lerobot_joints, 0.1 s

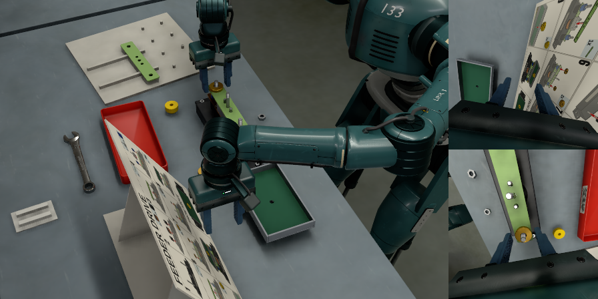R joints 104 53 -110 119 -86 79 -21, 390 -209 104, -1 0 -100, 100 -8 -1, 46. L joints 97 31 -97 65 -82 89 -61, 584 222 151, 0 -1 -100, 100 -8 0, 50. Torso joints 405. Base. Camera 933 973 1128, -31 -65 -69, -90 44 -2
{"right_j1.pos": 103.5, "right_j2.pos": 53.1, "right_j3.pos": -109.7, "right_j4.pos": 119.1, "right_j5.pos": -86.5, "right_j6.pos": 78.5, "right_j7.pos": -21.2, "right_grip.pos": 42, "left_j1.pos": 97.0, "left_j2.pos": 31.3, "left_j3.pos": -97.5, "left_j4.pos": 65.1, "left_j5.pos": -82.3, "left_j6.pos": 88.9, "left_j7.pos": -61.4, "left_grip.pos": 46, "t1.pos": 405.2, "forward.pos": 0.0, "left.pos": 0.0, "turn_left.pos": 0.0}

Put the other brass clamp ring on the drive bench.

{"right_j1.pos": 103.6, "right_j2.pos": 53.1, "right_j3.pos": -109.7, "right_j4.pos": 119.1, "right_j5.pos": -86.4, "right_j6.pos": 78.6, "right_j7.pos": -21.2, "right_grip.pos": 5, "left_j1.pos": 97.0, "left_j2.pos": 31.2, "left_j3.pos": -97.5, "left_j4.pos": 65.1, "left_j5.pos": -82.3, "left_j6.pos": 88.9, "left_j7.pos": -61.4, "left_grip.pos": 46, "t1.pos": 405.2, "forward.pos": -0.1, "left.pos": 0.0, "turn_left.pos": 0.0}
